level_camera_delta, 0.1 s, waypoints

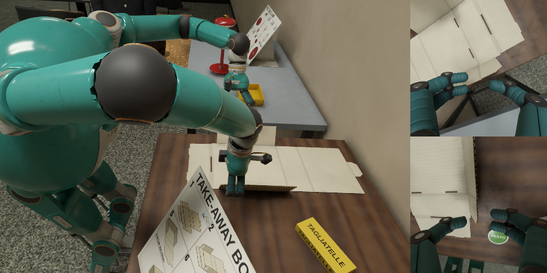R 100 557 492, 0 99 16, 0 16 -99, 37, tips 0 -28 129, 12 26 131, -12 26 131. L 126 522 780, 1 94 -34, -85 18 49, 32, tips 0 25 129, 12 -24 131, -12 -24 131. Base. Camera 637, 3 63 78, 100 -5 0

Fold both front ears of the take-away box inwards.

R500499500500500500499t500500500i500500500m500499500 L490511505495540486503t500502500i500499500m500500500 B500500500
